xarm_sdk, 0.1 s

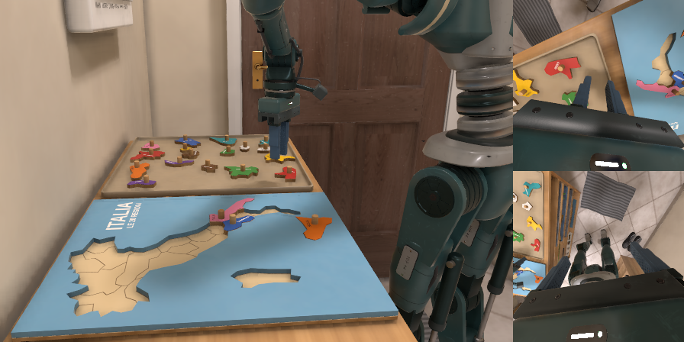R 332 -120 386, 0 0 -100, 0 -100 0, 110. L 233 361 91, 0 1 -100, -44 90 1, 27. Base. Camera -531 973 375, 77 -55 -32, -59 -81 0
right.set_servo_cartesian([331.6, -119.8, 386.0, -180.0, 0.0, 0.0])
right.set_gripper_position(850)
left.set_servo_cartesian([233.3, 361.1, 91.0, 179.6, 0.2, -154.1])
left.set_gripper_position(211)
base.move(0.0, 0.0, 0.0)

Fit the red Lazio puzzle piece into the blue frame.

right.set_servo_cartesian([331.8, -120.0, 385.7, -180.0, 0.0, 0.0])
left.set_servo_cartesian([255.0, 323.1, 82.1, 180.0, 0.4, -151.3])
base.move(0.1, 0.0, 0.0)
